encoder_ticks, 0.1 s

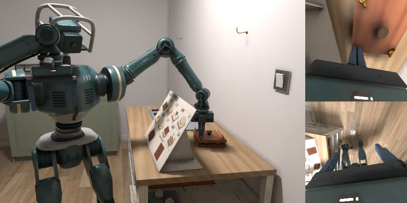R joints 107 32 -70 100 -69 115 -105, 397 -126 334, 0 0 -100, 0 -100 0, 110. L joints -27 134 -35 95 -27 38 110, 321 575 67, 0 1 -100, 61 79 1, 2. Torso joints 367. Base. Camera 1178 -250 516, -83 51 -23, 53 85 0
3261,2416,1256,3183,1259,3361,850,110,1743,3572,1654,3128,1745,2478,3302,2,367,0,0,2048

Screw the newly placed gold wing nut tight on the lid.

3261,2414,1256,3180,1259,3362,849,110,1799,3505,1680,3127,1601,2515,3046,1,367,0,0,2048
